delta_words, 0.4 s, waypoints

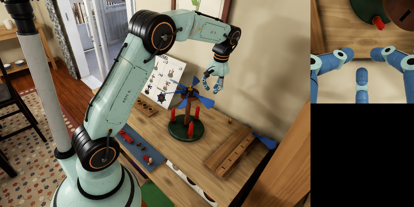R 260 475 710, -2 100 5, -23 -6 97, 27, tips 0 -21 147, 18 11 146, -19 10 147. Base. Camera 735, -1 62 79, 100 2 0

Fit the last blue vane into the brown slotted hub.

R right 74 down 59 near 38 cw 40 open 1t500500500i500500500m500500500 B500500500
